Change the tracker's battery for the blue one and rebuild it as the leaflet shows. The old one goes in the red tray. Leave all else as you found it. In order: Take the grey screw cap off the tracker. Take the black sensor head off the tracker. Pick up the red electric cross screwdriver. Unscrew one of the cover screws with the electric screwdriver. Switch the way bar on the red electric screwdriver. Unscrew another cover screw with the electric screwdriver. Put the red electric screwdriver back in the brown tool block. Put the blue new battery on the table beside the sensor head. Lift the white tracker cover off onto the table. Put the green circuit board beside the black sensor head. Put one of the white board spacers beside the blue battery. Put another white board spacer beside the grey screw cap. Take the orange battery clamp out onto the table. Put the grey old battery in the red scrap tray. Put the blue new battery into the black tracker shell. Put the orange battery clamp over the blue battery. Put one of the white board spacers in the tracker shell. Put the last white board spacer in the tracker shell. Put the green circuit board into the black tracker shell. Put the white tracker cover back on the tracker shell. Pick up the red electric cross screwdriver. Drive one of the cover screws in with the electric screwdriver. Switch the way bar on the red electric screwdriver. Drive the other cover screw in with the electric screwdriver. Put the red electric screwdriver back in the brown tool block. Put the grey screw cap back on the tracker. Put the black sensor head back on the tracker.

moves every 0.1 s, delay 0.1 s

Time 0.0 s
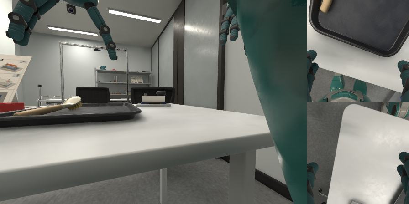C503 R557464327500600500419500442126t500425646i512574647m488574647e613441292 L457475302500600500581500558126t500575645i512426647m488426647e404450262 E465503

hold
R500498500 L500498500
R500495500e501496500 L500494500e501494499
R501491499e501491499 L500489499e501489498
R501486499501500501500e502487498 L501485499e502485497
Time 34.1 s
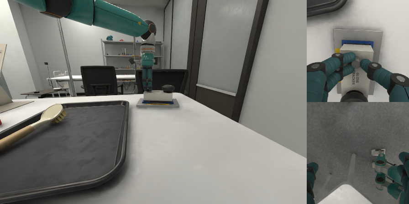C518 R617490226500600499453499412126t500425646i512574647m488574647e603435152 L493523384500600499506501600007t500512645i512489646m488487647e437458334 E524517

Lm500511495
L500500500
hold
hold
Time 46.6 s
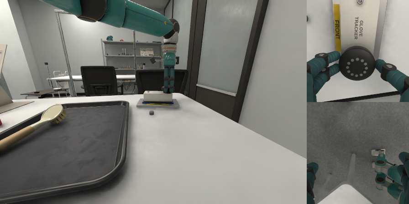C518 R617490225500600499453500412126t500425646i512574647m488574647e604435152 L516522382500600500506500600052t500535646i512466647m488465647e459461334 E524517

Lt500497499i500503499m500503499
Lt500490498i500507498m500508498
Lt500483496i500512497m500513497
Lt500481495i500513497m500514497
Lt500481495i500514497m500514497
hold
Lm500515497
hold
L500499500
L500498499
L500497499
L500496499
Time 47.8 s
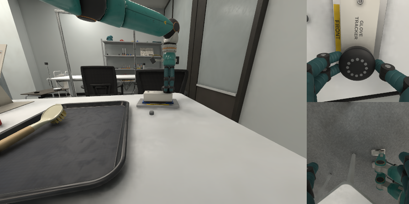C518 R617490226500600499453500412126t500425646i512574647m488574647e603435152 L516522382500600500506500600049t500533645i512467646m488467646e458461334 E524517

L500496499
L500496500
L500496500
L501496500
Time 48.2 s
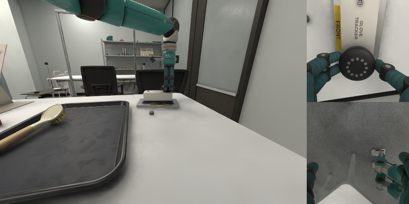C518 R617490225500600499453500412126t500425646i512574647m488574647e604435152 L515521382500600500506500600049t500533645i512467646m488467646e458460334 E524517

L500496499
L500497499500499500500
hold
L500499500500500500500
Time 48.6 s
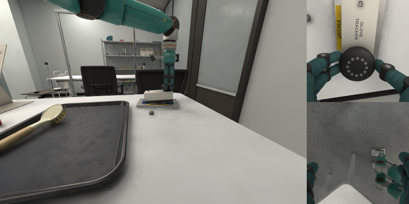C518 R617490226500600499453500412126t500425646i512574647m488574647e603435152 L516520382500600500505500600049t500533645i512467646m488467646e458460334 E524517

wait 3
L499500500
L498500500
L498501500
hold
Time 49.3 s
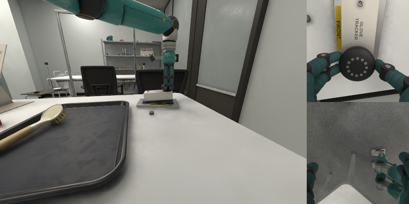C518 R617490226500600499453500412126t500425646i512574647m488574647e603435152 L515520382500600500505500600049t500533645i512467646m488467646e457460334 E524517

L500501500
L500501500
L500502500
hold
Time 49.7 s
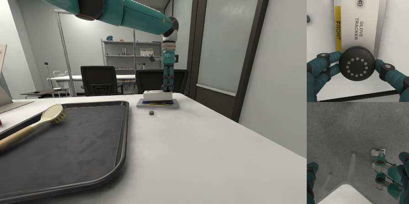C518 R617490226500600499453500412126t500425646i512574647m488574647e603435152 L515521382500600500505500600049t500533645i512467646m488467646e458460334 E524517

L500501499
L501502499
hold
L501503499
L501504500
L502505500
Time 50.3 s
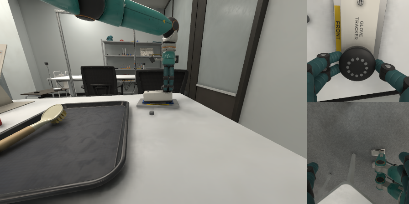C517 R620488223500600499453500412126t500425646i512574647m488574647e607433150 L518519379500600501505499600049t500533645i512467646m488467646e461458331 E524517

L500500500
hold
hold
hold
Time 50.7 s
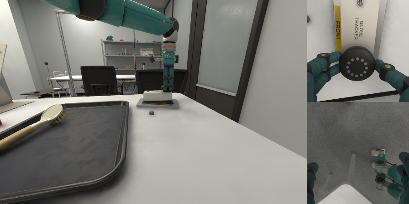C518 R617490225500600499453500412126t500425646i512574647m488574647e604435152 L515521382500600500505500600049t500533645i512467646m488467646e458460334 E524517

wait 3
L501500500
hold
hold
L500500501
hold
L501501501
hold
hold
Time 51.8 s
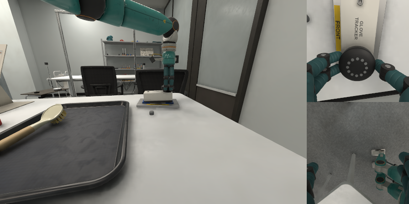C518 R617490225500600499453500412126t500425646i512574647m488574647e604435152 L515521382500600500505500600049t500533645i512467646m488467646e458460334 E524517

L501502500
hold
L501503500
hold
L500500500
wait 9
L499500500
L498500500
hold
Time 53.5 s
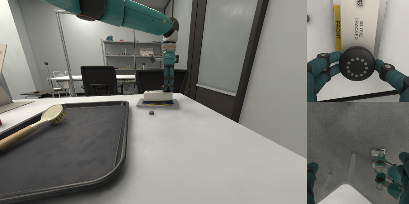C518 R617490226500600499453500412126t500425646i512574647m488574647e604435152 L515521382500600500505500600049t500533645i512467646m488467646e458460334 E524517

L499501500
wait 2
L499502500
L500502500
hold
L501503500
hold
L501504500
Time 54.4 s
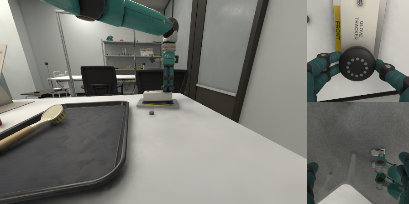C518 R617490225500600499453500412126t500425646i512574647m488574647e604435152 L515521382500600500505500600049t500533645i512467646m488467646e458461334 E524517

L500501500
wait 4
L500501500
L499501500
hold
hold
L499499500
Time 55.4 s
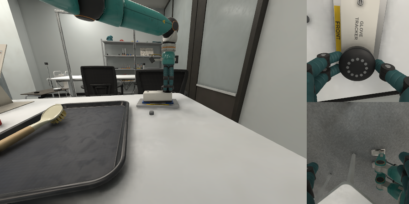C518 R617490226500600499453500412126t500425646i512574647m488574647e603435152 L515522382500600500505500600049t500533645i512467646m488467646e458461334 E524517

hold
L499499499
hold
hold
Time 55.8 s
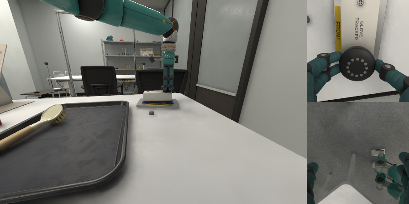C518 R617490226500600499453500412126t500425646i512574647m488574647e603435152 L515521382500600501505499600049t500533645i512467646m488467646e457460334 E524517

hold
L499500500
hold
L499500501
hold
L499500501
hold
L499500501
hold
L499500501
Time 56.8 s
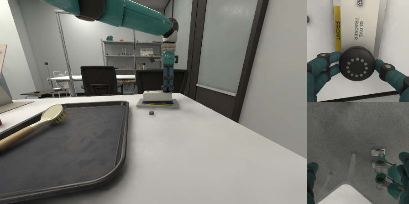C518 R617490226500600499453500412126t500425646i512574647m488574647e603435152 L515521382500600500505500600049t500533645i512467646m488467646e458461334 E524517

hold
L499500500
hold
L499500499
hold
L499501500
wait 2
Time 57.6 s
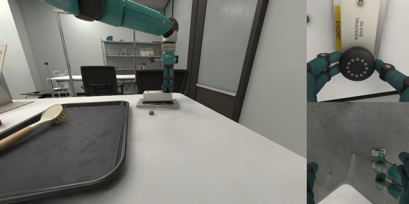C518 R617490225500600499453500412126t500425646i512574647m488574647e603435152 L515522382500600500505500600049t500533645i512467646m488467646e457461334 E524517

hold
L499500501
hold
L499501501
hold
L499501501
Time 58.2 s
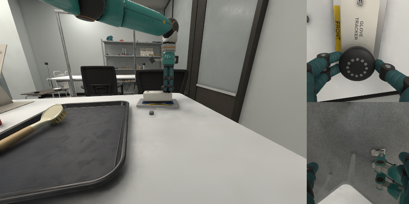C518 R617490226500600499453500412126t500425646i512574647m488574647e603435152 L515522382500600500505500600049t500533645i512467646m488467646e458461334 E524517

hold
L499501500
hold
L499501500
hold
L500501500
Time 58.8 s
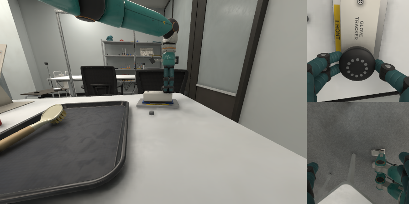C518 R617490226500600499453500412126t500425646i512574647m488574647e603435152 L515522382500600500505500600049t500533645i512467646m488467646e458461334 E524517

hold
hold
L500501501
hold
hold
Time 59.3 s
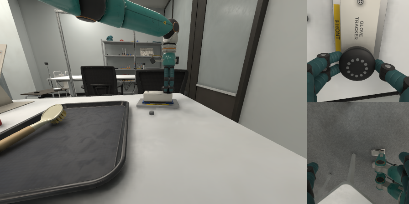C518 R617490225500600499453500412126t500425646i512574647m488574647e603435152 L515522382500600500505500600049t500533645i512467646m488467646e458461334 E524517

L500501500500498500500
L500500500500496500500
L500500500500495500500
L500501500500494500500
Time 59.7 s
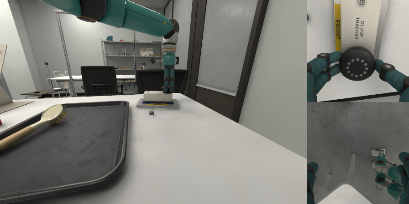C518 R617490226500600499453500412126t500425646i512574647m488574647e604435152 L516522382500600500502500600049t500533645i512467646m488467646e459461334 E524517

L500501500500495500500
L500500500500502500500
hold
hold
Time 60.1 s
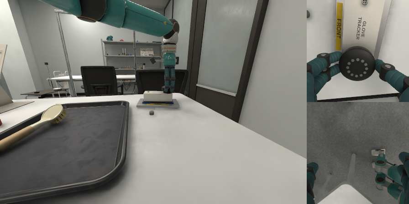C518 R617490226500600499453500412126t500425646i512574647m488574647e604435152 L515522382500600500501500600049t500533645i512467646m488467646e459461334 E524517

hold
hold
L500500500500497500500
L500499500500495500500
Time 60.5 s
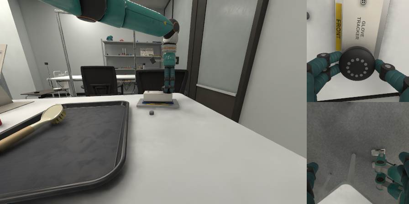C518 R617490226500600499453500412126t500425646i512574647m488574647e604435152 L515522382500600500499500600049t500533645i512467646m488467646e459461334 E524517

L500499500500494500500
L500499500500493500500
L500499500500492500500
L500499500500492500500
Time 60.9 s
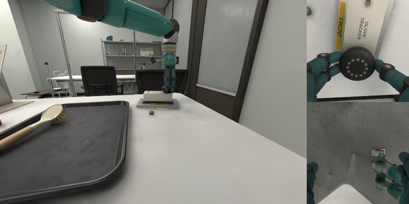C518 R617490226500600499453500412126t500425646i512574647m488574647e603435152 L515522382499600500490500600049t500533645i512468646m488467646e459461334 E524517

L500500500500501500500
hold
hold
L500500500500500500500
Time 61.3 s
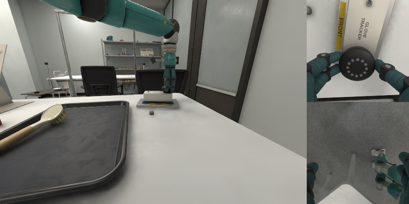C518 R617490226500600499453500412126t500425646i512574647m488574647e603435152 L515522382499600500492500600049t500533645i512467646m488467646e459461334 E524517

hold
Lt500477493i500516497m500517497
L500500500500498500500t500472490i500520495m500522495
L500500500500496500500t500471490i500521495
L500500500500496500500m500523494
L500500500500496500500
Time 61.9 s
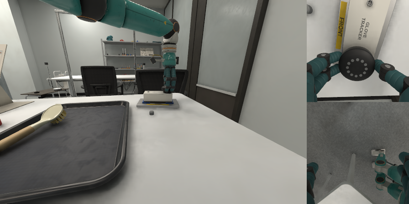C518 R617490226500600499453500412126t500425646i512574647m488574647e604435152 L515522382499600500488500599048t500532645i512468646m488467646e459461334 E524517

L500500500500496500500
L501499500500495500500
L500499500500495500500
L500499500500496500500
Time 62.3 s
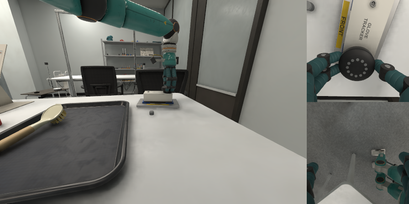C518 R617490226500600499453500412126t500425646i512574647m488574647e604435152 L515522382499600500483500599048t500532645i512468646m488467646e459461334 E524517

L500499500500496500500
hold
L501499500501498500500
L501499500501498500500
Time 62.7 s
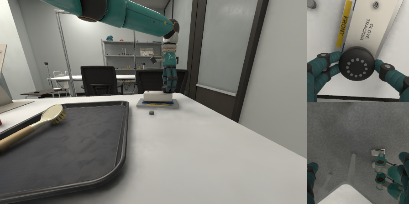C518 R617490226500600499453500412126t500425646i512574647m488574647e603435152 L515522382499600500479500598048t500532645i512468646m488467646e459461334 E524517

L500499500500498500500
L500499500500497500500
L500499500500497500500
L500499500500496500500
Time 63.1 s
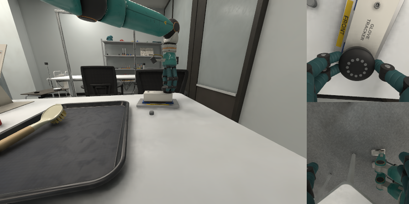C518 R617490226500600499453500412126t500425646i512574647m488574647e604435152 L515522382499600500477500597048t500532645i512468646m488467646e459461334 E524517

L500499500500495500500
L500499500500496500500
hold
L500499500501498500500
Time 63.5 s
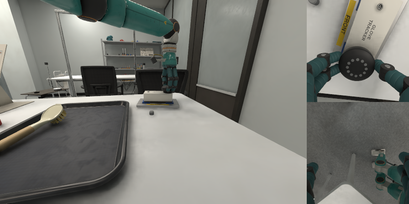C518 R617490226500600499453500412126t500425646i512574647m488574647e604435152 L515522382499600500472500596048t500532645i512468646m488467646e459461334 E524517

hold
hold
L500499500500498500500
L500499500500496500500
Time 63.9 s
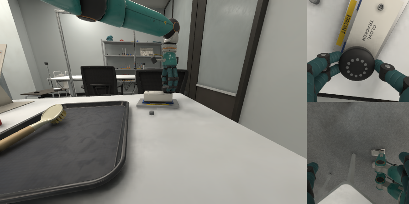C518 R617490226500600499453500412126t500425646i512574647m488574647e604435152 L515522382499600500471499596048t500532645i512467646m488467646e459461334 E524517

L500500500500496500500
L500500500500495500500
L500500500500495500500
L500500500500495500500
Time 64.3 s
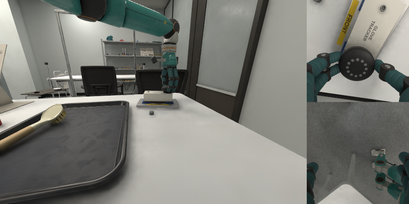C518 R617490225500600499453500412126t500425646i512574647m488574647e604435152 L515522382499600500466500594048t500532645i512468646m488467646e459461334 E524517

L500500500500495500500
L500500500500495500500
L500500500500495500500
L500500500500495500500
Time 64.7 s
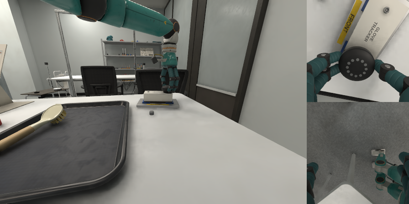C518 R617490226500600499453500412126t500425646i512574647m488574647e604435152 L515522382499600500461500592048t500532645i512468646m488467646e459461334 E524517

L500500500500495500500
L500500500500495500500
L500500500500494500500
L500500500500495500500
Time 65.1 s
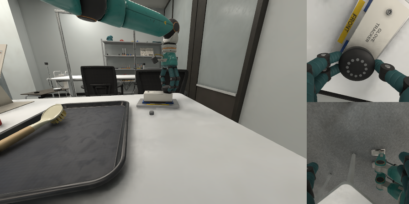C518 R617490226500600499453500412126t500425646i512574647m488574647e604435152 L515522382499600500455500589048t500532645i512468646m488467646e459461334 E524517

hold
L500500500501498500500
hold
hold
